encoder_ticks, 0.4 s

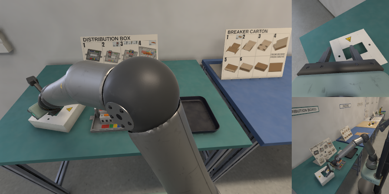R joints -51 22 2 101 -146 -10 -37, 427 544 108, 37 66 -66, 86 -51 -3, 61. Torso joints 382. Base. Camera 14 144 547, 72 -5 -69, -8 -100 0
1472,2301,2075,3197,385,1937,1627,61,382,0,0,2048

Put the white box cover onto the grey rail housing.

1105,2371,1653,3137,257,1868,1999,68,382,0,0,2048
